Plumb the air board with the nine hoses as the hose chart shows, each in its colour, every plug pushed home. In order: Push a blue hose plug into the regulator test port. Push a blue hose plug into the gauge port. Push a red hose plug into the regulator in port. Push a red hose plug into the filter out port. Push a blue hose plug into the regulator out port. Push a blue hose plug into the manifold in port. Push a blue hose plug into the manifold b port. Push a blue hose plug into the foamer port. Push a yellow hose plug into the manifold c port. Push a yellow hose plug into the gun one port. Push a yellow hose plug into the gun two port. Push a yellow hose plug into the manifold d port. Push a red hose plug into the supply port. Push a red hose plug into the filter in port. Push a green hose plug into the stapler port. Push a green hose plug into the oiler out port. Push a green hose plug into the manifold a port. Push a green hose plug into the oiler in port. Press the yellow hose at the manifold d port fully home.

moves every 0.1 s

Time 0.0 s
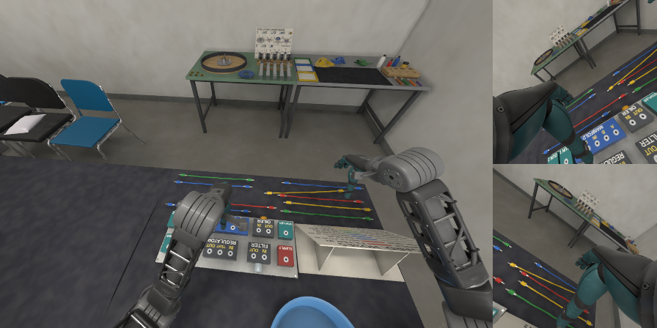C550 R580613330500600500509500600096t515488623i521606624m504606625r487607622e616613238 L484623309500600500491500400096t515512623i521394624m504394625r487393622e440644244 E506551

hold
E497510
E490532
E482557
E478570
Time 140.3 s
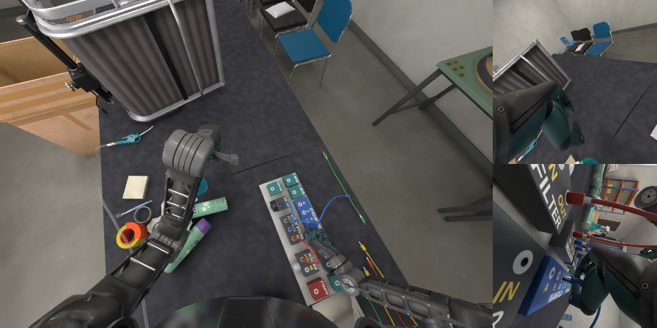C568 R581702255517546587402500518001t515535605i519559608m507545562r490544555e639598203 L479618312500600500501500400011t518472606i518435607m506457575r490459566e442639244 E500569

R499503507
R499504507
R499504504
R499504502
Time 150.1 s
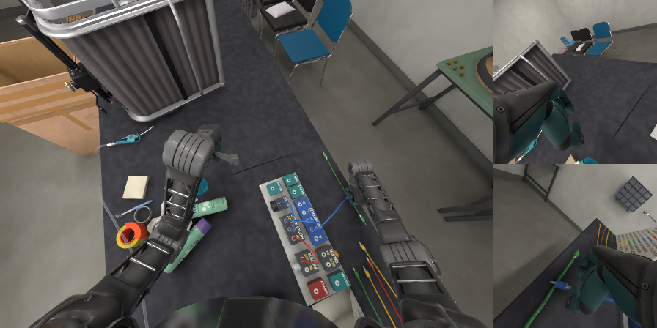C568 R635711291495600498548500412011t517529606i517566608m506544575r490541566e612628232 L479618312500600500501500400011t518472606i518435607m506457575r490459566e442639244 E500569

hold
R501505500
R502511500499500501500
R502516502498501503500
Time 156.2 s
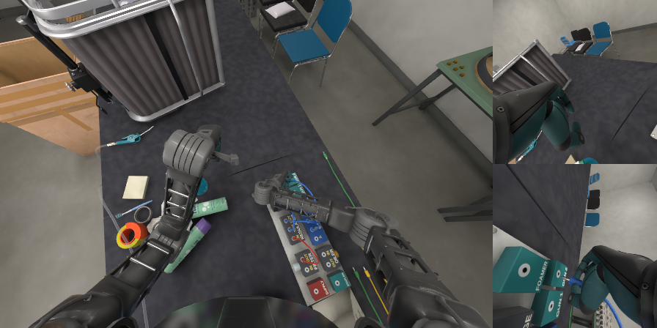C568 R553698306573568492511500599002t517534606i519557608m506545563r490544556e593628254 L479618312500600500501500400011t518472606i518435607m506457575r490459566e442639243 E500569

R467505491500475488500
R473507491500478490500
R479507491501482492500e489501504
R485508493501488494500
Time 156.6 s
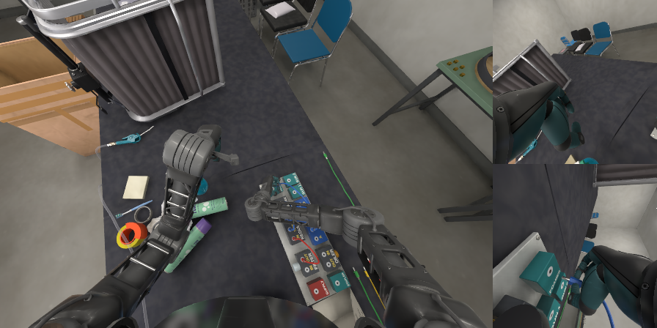C569 R541699302582556516481500598002t517534606i519557608m506545563r490544556e585628253 L478617311500600500499500400011t518472606i518435607m506457575r490459566e440638243 E500569

R488508496501494497500
R494506498500498499500
R498502499
hold
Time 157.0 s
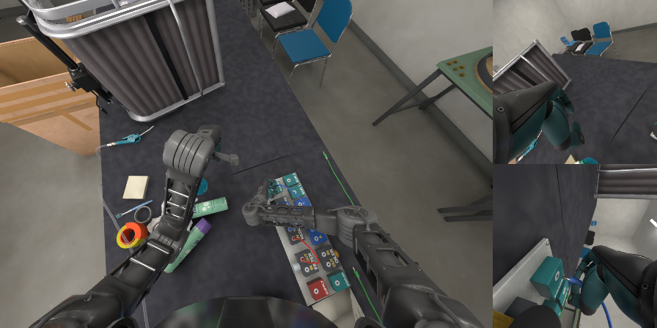C569 R538701301582553521476500597001t517534606i519557608m506545563r490544556e582629253 L478617311500600500499500400011t518472606i518435607m506457575r490459566e440638243 E500569

hold
Ri503483487
hold
hold
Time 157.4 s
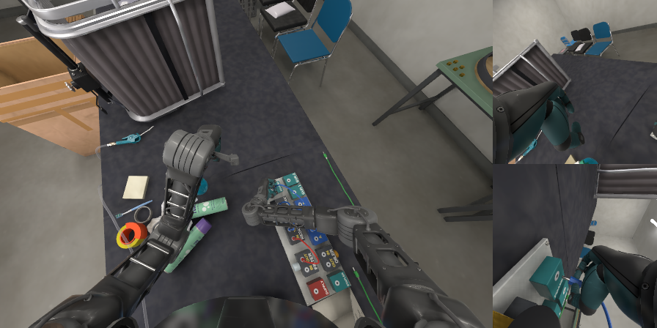C569 R536705301582553521475500597001t517534606i519557608m506545563r490544556e581633254 L476621311500600500500500400011t518472606i518435607m506457575r490459566e439642243 E500569

hold
hold
hold
hold
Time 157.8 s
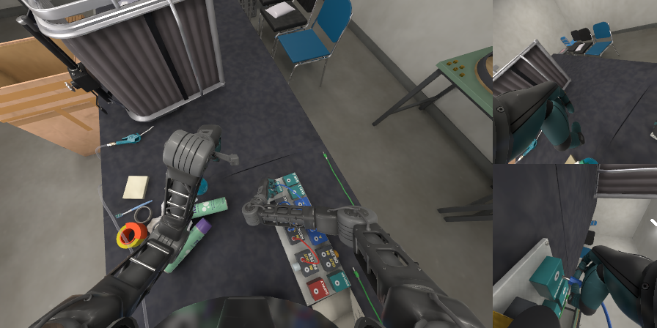C569 R536705301582553521475500597001t517534606i519557608m506545563r490544556e581633254 L476621311500600500500500400011t518472606i518435607m506457575r490459566e439642243 E500569

hold
hold
R501504500
R502507500
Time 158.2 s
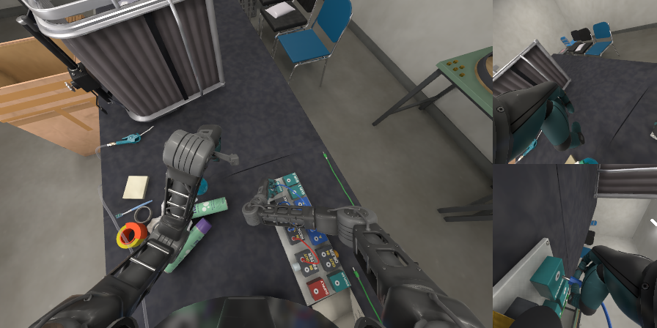C569 R537706301582553521475500597001t517534606i519557608m506545563r490544556e581633254 L476621311500600500500500400011t518472606i518435607m506457575r490459566e439642243 E500569

R502507500
R501505501
R500504501
R499503500
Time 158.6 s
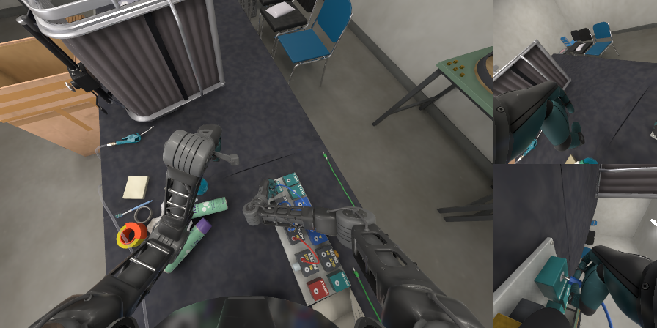C569 R537708301582553521475500597002t517534606i519557608m506545563r490544556e580634253 L476621311500600500500500400011t518472606i518435607m506457575r490459566e439642243 E500569

R497502498
R495501497
R493501497
R492501496
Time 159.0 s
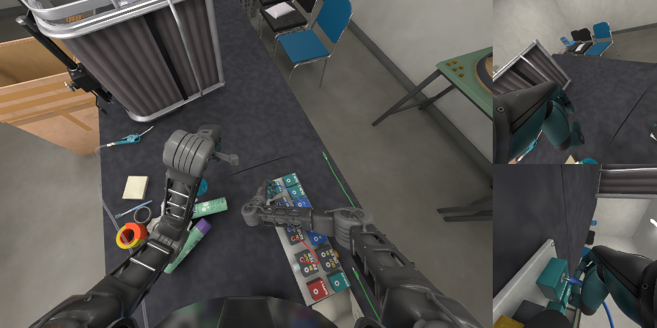C569 R536708301582553521475499597002t516534606i519557608m506545563r490544556e579634253 L476621311500600500500500400011t518472606i518435607m506457575r490459566e439642243 E500569

R493502497
hold
R495503497
hold
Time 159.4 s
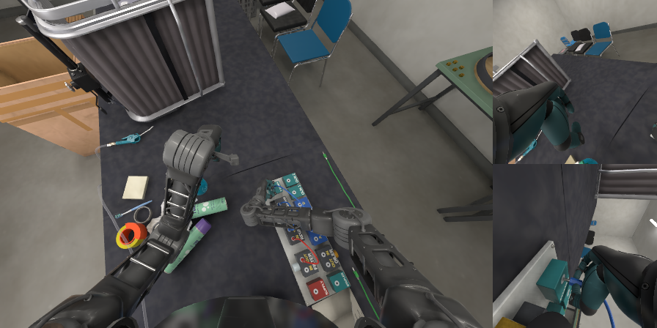C569 R535708301582553521475499597002t515534606i519558608m506545563r490544556e578635253 L476621311500600500500500400011t518472606i518435607m506457575r490459566e439642243 E500569

hold
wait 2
R496504497
R495506496
R496510495
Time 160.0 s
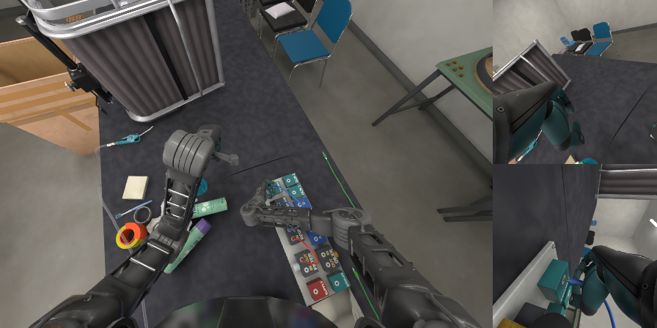C569 R535709301582553521475499597002t514534606i519558608m506545563r490544556e577635252 L476621311500600500500500400011t518472606i518435607m506457575r490459566e439642243 E500569

R497513495
R498513495
R498512494
R498509495
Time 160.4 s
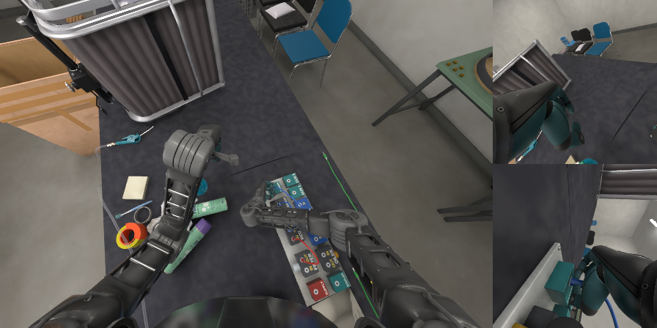C569 R535712301582553522475499597002t513535606i519558608m506545563r490544556e576636251 L476621311500600500500500400011t518472606i518435607m506457575r490459566e439642242 E500569

R498506496
R497506495
hold
R498505494
R499505493
